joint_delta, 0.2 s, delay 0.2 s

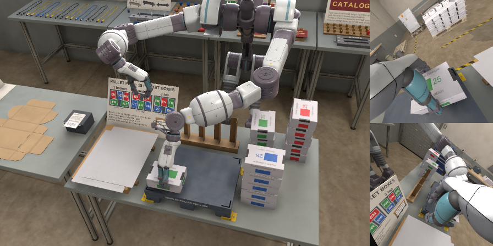R joints 87 70 -43 97 116 -92 -62, 632 -421 1081, 0 0 -100, 2 100 0, 31, tips 22 32 153, 30 83 155, 6 84 155. L joints 108 -3 -94 55 49 -66 72, 922 -212 869, 0 -1 -100, -100 -7 0, 108, tips 21 7 154, 30 -120 155, 6 -122 154. Torso joints 436. Base. Camera 1796 176 2035, -70 -23 -67, -27 96 -5

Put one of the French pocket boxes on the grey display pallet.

R500501500501500501500499t500500500i500500500m500500500 L497501496505489498509485t498469503i500523502m500515500 B500500500
